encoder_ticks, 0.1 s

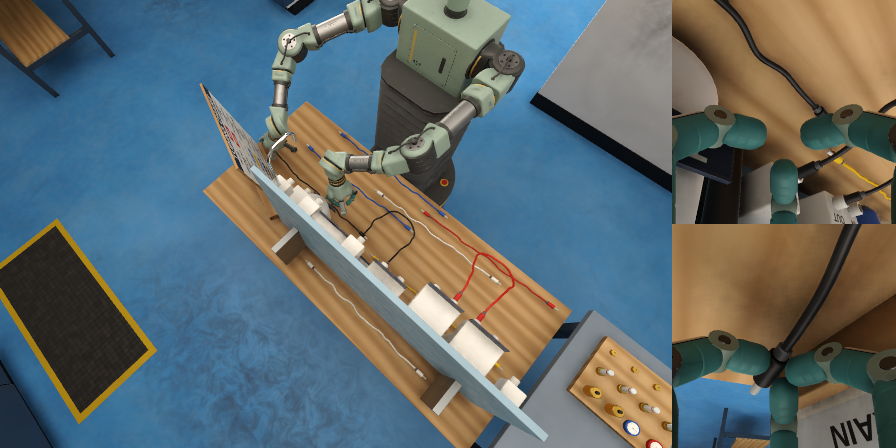R joints 76 38 -107 70 90 -81 77, 587 -383 32, 12 -32 -94, 97 -15 17, 10, tips 0 -18 133, 5 7 132, -11 6 129. L joints 87 2 -115 65 112 -93 84, 588 57 106, 12 28 -95, -98 17 -7, 24, tips 0 20 133, 18 -10 133, -17 -10 133. Torso joints 388. Base. Camera 909 418 1301, -20 -26 -94, -70 71 -5
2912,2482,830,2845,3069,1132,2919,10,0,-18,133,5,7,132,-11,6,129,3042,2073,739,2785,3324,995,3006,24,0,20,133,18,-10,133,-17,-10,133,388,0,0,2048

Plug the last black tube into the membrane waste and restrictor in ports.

2928,2496,829,2876,3080,1110,2934,0,0,-5,124,-8,-6,117,1,-1,120,3042,2073,739,2783,3324,995,3004,24,0,21,133,18,-10,133,-18,-10,133,388,0,0,2048
